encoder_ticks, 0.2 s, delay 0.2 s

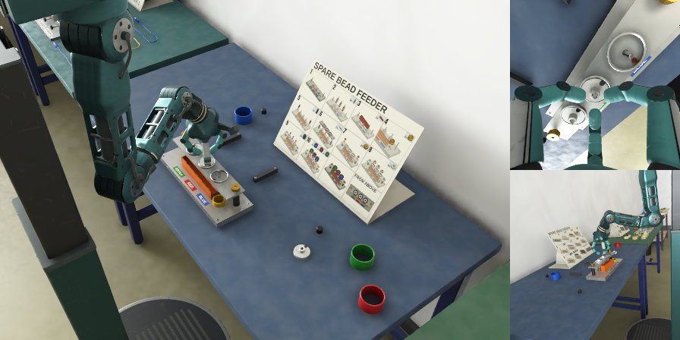R joints -32 -13 121 -17 -72 -153, 330 122 100, -1 0 -100, -99 -10 1, 28, tips 0 -23 136, 19 11 137, -19 11 136. Torso joints 812. Base. Camera -162 -868 1078, 40 61 -69, 82 -57 -1
1680,1895,3424,1849,1232,304,28,0,-23,136,19,11,137,-19,11,136,812,0,0,2048

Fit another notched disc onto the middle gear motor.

1661,1894,3376,1793,1254,403,28,0,-23,136,19,11,137,-19,11,136,812,0,0,2048
